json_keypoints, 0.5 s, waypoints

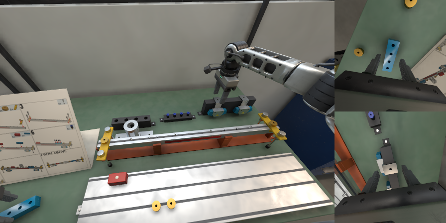R 567 -313 113, 0 0 -100, 100 0 0, 62. L 231 434 45, 0 0 -100, 91 40 0, 52. Base. Head -7 46. Camera 120 -10 504, 69 -8 -72, -12 -99 0
{"right": {"points": [566.8, -313.5, 233.0, 525.6, -313.4, 113.0, 608.0, -313.3, 113.0]}, "left": {"points": [231.5, 434.3, 165.5, 264.2, 448.7, 45.3, 198.1, 419.5, 45.6]}, "base": [0.0, 0.0, 0.000], "head": [-0.122, 0.800]}

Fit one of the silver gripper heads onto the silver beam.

{"right": {"points": [566.4, -312.5, 207.2, 525.2, -312.4, 87.2, 607.6, -312.4, 87.3]}, "left": {"points": [230.9, 433.3, 139.9, 263.8, 447.6, 19.8, 197.7, 418.4, 19.9]}, "base": [0.1, 0.0, 0.000]}
